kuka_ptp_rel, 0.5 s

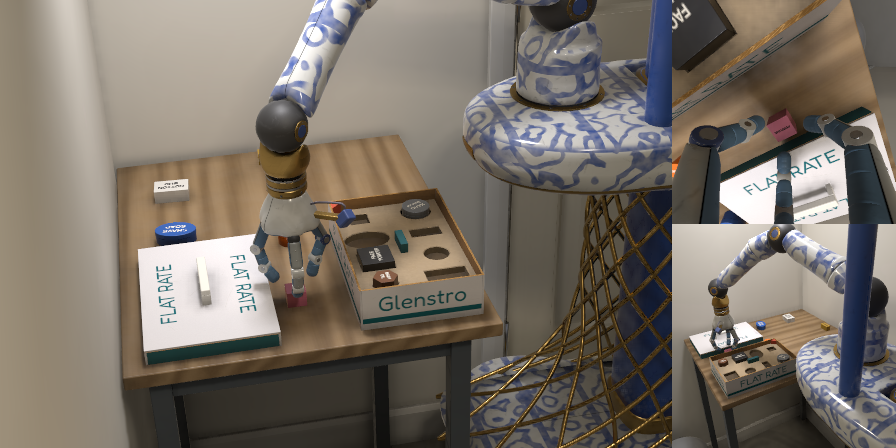R joints -12 62 26 75 -30 50 15, 563 255 48, -1 0 -100, 87 49 0, 50, tips 0 -33 147, 29 17 147, -28 17 147. Torso joints 594. Base. Camera 716 1692 959, -13 -86 -50, -98 18 -5

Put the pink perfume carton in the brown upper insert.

PTP_REL {A1 -0.53, A2 1.95, A3 -0.76, A4 -0.55, A5 -0.42, A6 -1.56, A7 0.25}
GRIP(32.2)
SET_thumb({thumb_x 0.0, thumb_y 7.4, thumb_z 0.0})
SET_index({index_x -5.0, index_y -2.0, index_z 0.0})
SET_middle({middle_x 6.5, middle_y -3.7, middle_z 0.0})
